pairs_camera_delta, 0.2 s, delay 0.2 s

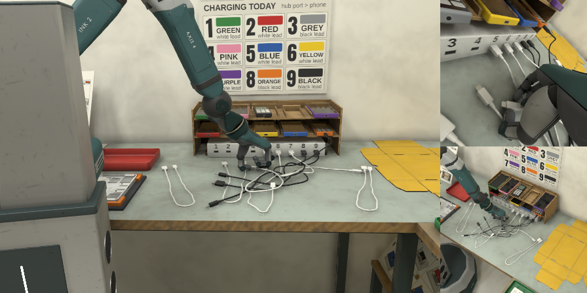R 98 70 1023, 0 93 37, 97 -10 24, 11, tips 17 28 107, 18 65 108, 7 44 75. Base. Camera 1178, -3 -96 -29

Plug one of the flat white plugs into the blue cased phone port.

position x=+0 y=+2 z=+0 rotation rx=+0.0 ry=+0.1 rz=+0.1 grip=-7 thumb thumb_x=+0 thumb_y=+5 thumb_z=+0 index index_x=+0 index_y=-5 index_z=+0 | base forward=+0 left=+0 turn_left=+0.0
